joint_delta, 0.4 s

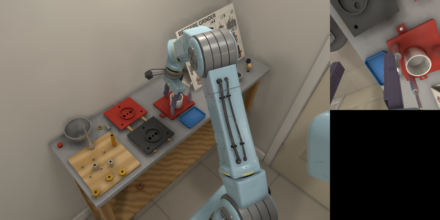R joints 20 36 -9 95 7 64 46, 558 -190 976, 8 25 -97, 96 -28 0, 56. Torso joints 523. Base. Camera 19 331 1705, 49 -46 -74, -69 -73 0

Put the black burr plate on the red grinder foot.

R447514543571524409469457 B500500500
